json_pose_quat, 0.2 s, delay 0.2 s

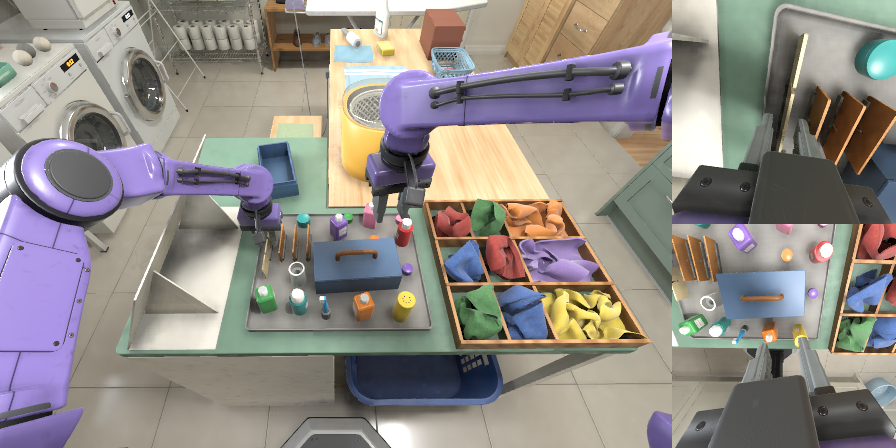R 485 -99 282, 0 0 -100, 21 -98 0, 35. L 583 180 48, 0 0 -100, 1 -100 0, 28. Base. Head 0 52. Camera 126 0 703, 62 0 -79, 0 -100 0
{"right": {"position": [0.485, -0.099, 0.282], "rotation": [0.001, 0.994, 0.107, 0.002], "gripper": 0.035}, "left": {"position": [0.583, 0.180, 0.048], "rotation": [0.002, -1.000, -0.003, 0.000], "gripper": 0.028}, "base": [0.000, 0.000, 0.000], "head": [0.001, 0.907]}

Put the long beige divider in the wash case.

{"left": {"gripper": 0.000}}
